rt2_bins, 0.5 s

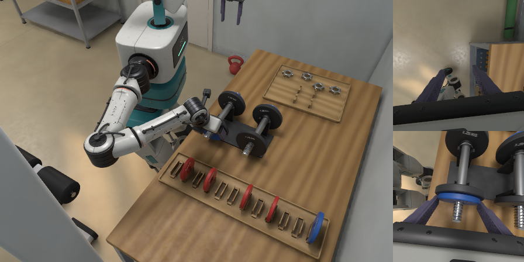R 323 -230 83, 13 44 -89, 96 -29 0, 103. L 270 480 158, 0 0 -100, 98 -17 0, 75. Base. Camera 470 -989 988, -17 63 -76, 97 25 -1

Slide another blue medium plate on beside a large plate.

0 128 128 128 128 128 128 24 128 128 128 128 128 128 106 128 128 128
